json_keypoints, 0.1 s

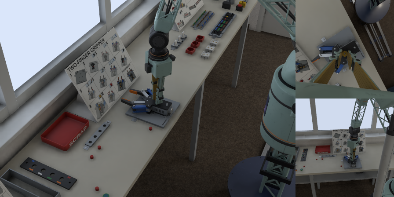R 614 250 889, 0 0 -100, -77 63 0, 23. Base. Camera -1 1554 2105, 35 -68 -65, -89 -46 0
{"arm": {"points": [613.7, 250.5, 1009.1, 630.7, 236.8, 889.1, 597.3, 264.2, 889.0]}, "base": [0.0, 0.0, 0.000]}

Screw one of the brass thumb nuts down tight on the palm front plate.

{"arm": {"points": [614.3, 250.7, 1010.1, 636.0, 230.9, 890.2, 593.3, 270.5, 890.1]}, "base": [0.0, -0.1, 0.000]}
